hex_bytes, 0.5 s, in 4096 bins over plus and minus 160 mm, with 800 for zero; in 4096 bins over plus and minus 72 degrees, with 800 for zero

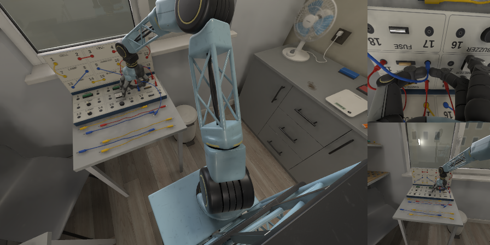R -291 633 755, -10 98 15, -91 -3 -41, 2, tips 0 -16 158, 30 96 176, 0 10 160, -30 95 176. Base. Camera 692, 0 80 60, 100 0 0

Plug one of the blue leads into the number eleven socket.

7E17FB5277ED801804DA380072584A80092B72E80095387D80092A72C800800800
